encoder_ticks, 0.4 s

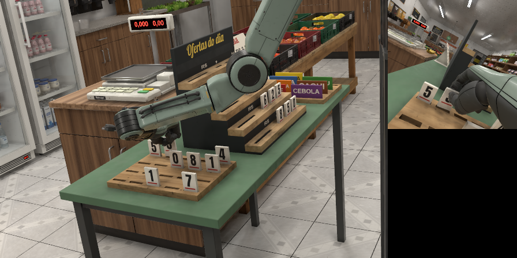R joints -17 24 55 -57 -109 124, 572 -60 851, 3 -47 -88, -30 -85 44, 0, tips 25 68 139, 28 90 152, 7 40 110, -13 46 71. Torso joints 739. Base. Camera 19 1319 1391, 30 -90 -32, -95 -27 -13
1851,2320,2675,1395,810,3458,0,25,68,139,28,90,152,7,40,110,-13,46,71,739,0,0,2048

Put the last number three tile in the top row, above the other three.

1852,2246,2859,1342,807,3325,0,22,65,141,28,88,152,7,41,110,-13,46,72,739,0,0,2048
